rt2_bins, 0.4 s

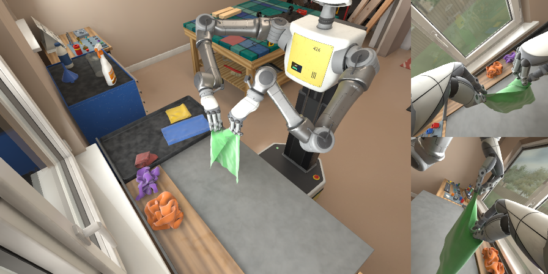R 673 -30 308, 17 38 -91, 38 82 42, 0, tips 17 43 135, 26 55 136, 6 55 137, -11 51 131. L 666 96 383, 3 1 -100, -100 0 -3, 0, tips 17 -42 135, 26 -54 136, 7 -54 136, -11 -51 132. Base. Camera 1138 607 1061, -37 -59 -72, -81 59 -7

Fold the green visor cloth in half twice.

0 128 129 128 128 128 128 254 128 128 128 128 128 128 128 128 128 128 128 128 128 128 128 128 128 128 255 128 128 128 128 128 128 128 128 128 128 128 128 128 128 128
